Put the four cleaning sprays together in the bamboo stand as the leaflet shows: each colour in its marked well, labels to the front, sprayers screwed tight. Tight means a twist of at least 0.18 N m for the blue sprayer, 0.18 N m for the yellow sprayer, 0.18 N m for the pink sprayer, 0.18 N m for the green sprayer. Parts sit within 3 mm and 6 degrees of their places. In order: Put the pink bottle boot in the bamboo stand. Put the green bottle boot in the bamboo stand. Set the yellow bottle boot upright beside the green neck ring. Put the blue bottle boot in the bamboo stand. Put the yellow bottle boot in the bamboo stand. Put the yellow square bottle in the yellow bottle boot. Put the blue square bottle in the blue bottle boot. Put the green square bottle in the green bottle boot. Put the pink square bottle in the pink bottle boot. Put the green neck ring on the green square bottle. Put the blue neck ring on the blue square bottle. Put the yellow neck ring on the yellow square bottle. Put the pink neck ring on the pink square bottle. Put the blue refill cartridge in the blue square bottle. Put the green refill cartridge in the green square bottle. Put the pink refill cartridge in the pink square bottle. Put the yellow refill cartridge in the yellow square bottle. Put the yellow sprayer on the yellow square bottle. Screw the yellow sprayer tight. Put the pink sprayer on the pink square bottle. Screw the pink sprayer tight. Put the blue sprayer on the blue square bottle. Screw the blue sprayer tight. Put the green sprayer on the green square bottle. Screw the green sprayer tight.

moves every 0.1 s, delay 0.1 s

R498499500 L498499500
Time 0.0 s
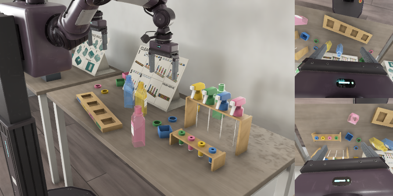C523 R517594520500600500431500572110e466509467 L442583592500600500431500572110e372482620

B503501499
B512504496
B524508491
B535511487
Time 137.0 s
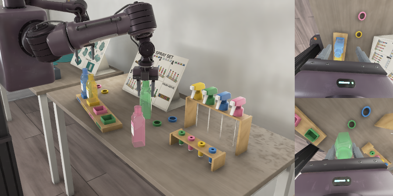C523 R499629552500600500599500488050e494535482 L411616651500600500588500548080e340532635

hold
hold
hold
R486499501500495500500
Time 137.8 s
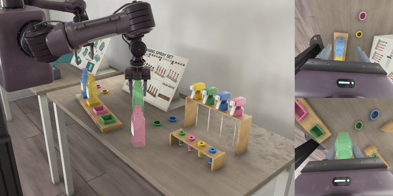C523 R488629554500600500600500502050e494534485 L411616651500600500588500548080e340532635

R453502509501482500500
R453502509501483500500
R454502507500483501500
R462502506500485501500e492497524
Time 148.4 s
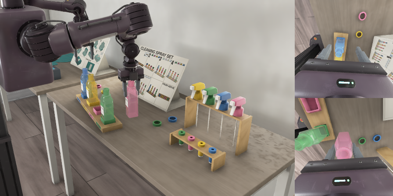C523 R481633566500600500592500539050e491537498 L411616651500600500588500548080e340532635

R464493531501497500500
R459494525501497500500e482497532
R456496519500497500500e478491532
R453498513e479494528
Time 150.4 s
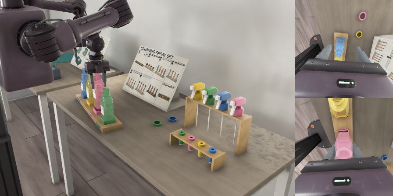C523 R441632586500600499588500547050e474535526 L411616651500600500588500548080e340532635

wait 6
R499500499
R499503499
R499506499
R499508498
R499515498
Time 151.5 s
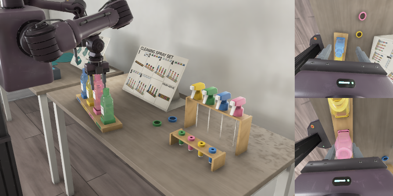C523 R440635586500600499589500547050e474537527 L411616651500600500588500548080e340532635

R500521498
R500516498
R500507498
hold
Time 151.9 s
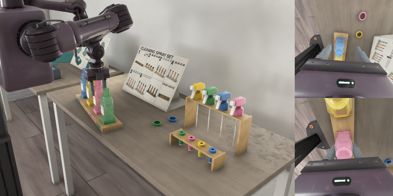C523 R440642586500600500588500547050e474541528 L411616651500600500588500548080e340532635

hold
hold
R500499499500500500528
hold
hold
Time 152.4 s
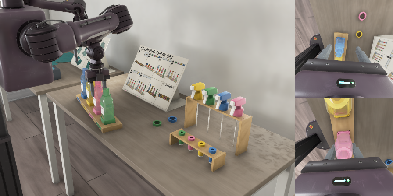C523 R440643586500600500588500547050e474541528 L411616651500600500588500548080e340532635

hold
hold
hold
hold
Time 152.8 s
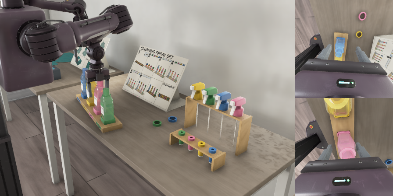C523 R440642586500600500588500547078e474541528 L411616651500600500588500548080e340532635

hold
R500492498
R500477498
R500462498
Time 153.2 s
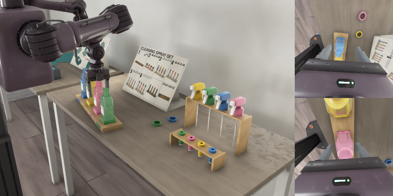C523 R440641586500600500588500547078e474541528 L411616651500600500588500548080e340532635

R499452498e497469493
R505453496500501500500e496464489
R516460493500503500500e501470484
R529473489500506501500e505475479
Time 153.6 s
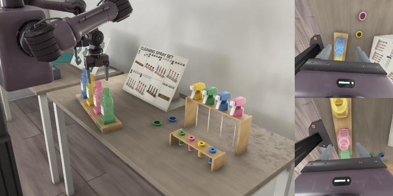C523 R442620585501600500589499546078e474525521 L411616651500600500588500548080e340532635

R542485485500508501500e510484476
R548498483500509500500e515497476
R549508482500510500500
R547517483500510500500
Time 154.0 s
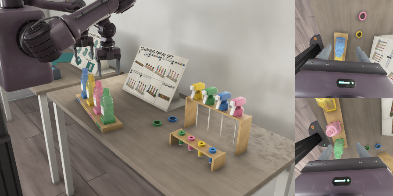C523 R461616580500600500594500534078e481521510 L411616651500600500588500548080e341532635

R544524484500509500500
R542527485500509500500
R542527485500509499500
R541530485500508499500
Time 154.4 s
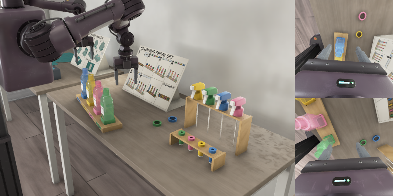C523 R481626573499600500598501520078e487528504 L411616651500600500588500548080e340532635

R536536486500507500500
R532540487500507500500
R531541489501507499500
R531540489501506499500
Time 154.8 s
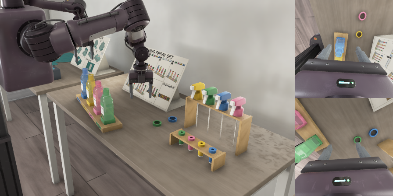C523 R495641568499600499600501510078e490536502 L411616651500600500588500548080e340532635

R531540488500506500500e505536500
R527536489500506500500e503536502
R522529490501505499500
R515519494501503499500
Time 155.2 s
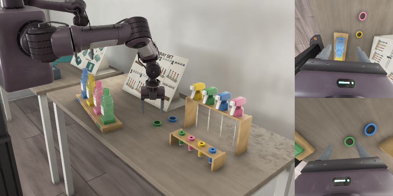C523 R509659564499600499600501500078e491550502 L411616651500600500588500548080e340532635

R507510496
R502504498
hold
R500499499500501500500
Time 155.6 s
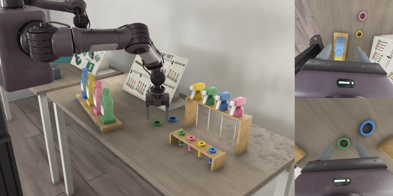C523 R513665563500600500600500498078e491554503 L411616651500600500588500548080e340532635

hold
hold
hold
R499506499500500500488
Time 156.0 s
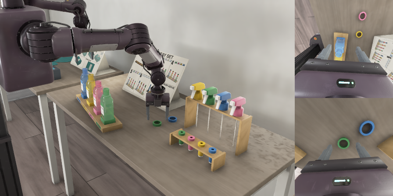C523 R513665563500600500600500497078e491554503 L411616651500600500588500548080e340532635

R499512499500500499500
R499513499
R500509499
R499507498e498512502
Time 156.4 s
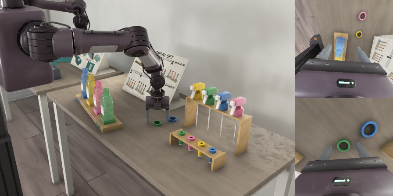C523 R513670563500600500600500497066e490558505 L411616651500600500588500548080e340532635

R499505498e498512499
hold
hold
hold
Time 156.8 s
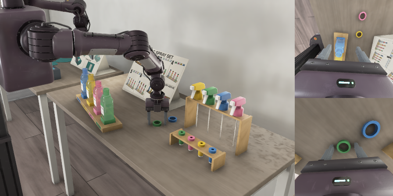C523 R513672563501600500600499497066e490560504 L411616651500600500588500548080e340532635

hold
hold
R500499499500500500471
hold
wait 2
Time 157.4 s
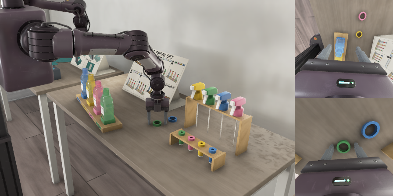C523 R513671563500600500600499497056e490560504 L411616651500600500588500548080e340532635

hold
hold
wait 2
R497492498501500500490
R494480498
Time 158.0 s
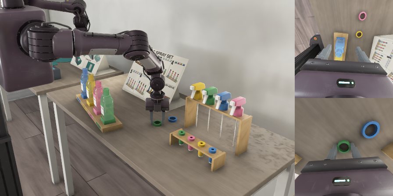C523 R513671563500600500600500497042e490560504 L411616651500600500588500548080e340532635

R489468498
R481461498
R476458498
R476457497499500501500
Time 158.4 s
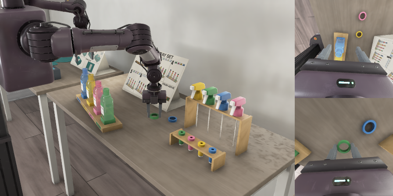C523 R508659563501600501600499497042e493552498 L411616651500600500588500548080e340532635

R476457498
R475457498
R475457498
R476457498e495472499
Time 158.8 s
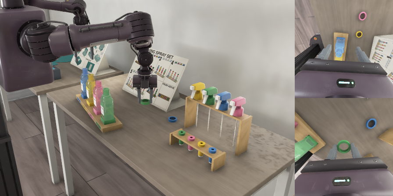C523 R498640562500600501600500497042e494542493 L411616651500600500588500548080e340532635

R474461497e493469500
R469467498e492472501
R463477498e492477504
R456488497e494487507
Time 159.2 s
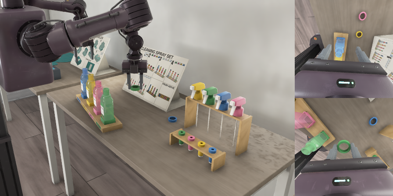C523 R484621562500600501600500497042e490527492 L411616651500600500588500548080e340532635

R452495497e496496510
R451499497e496500515
R456502497
R466504497
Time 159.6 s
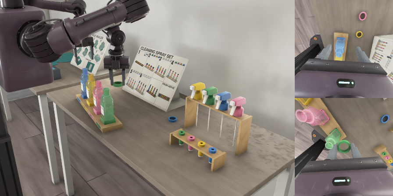C523 R462620561500600500600500497042e488526497 L411616651500600500588500548080e340532635

R477504498
R488503498
R495502498
hold
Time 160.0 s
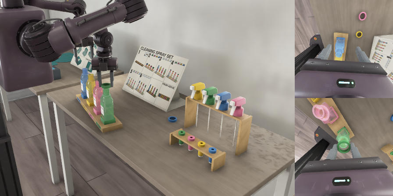C523 R454621561500600500600500497042e488527500 L411616651500600500588500548080e340532635

R500500499
hold
hold
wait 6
R500501499
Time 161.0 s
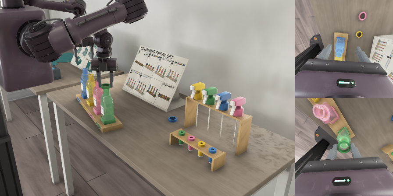C523 R454622561500600500600500497042e488527500 L411616651500600500588500548080e340532635

R500503499
R500505499
R499505498
R499505498
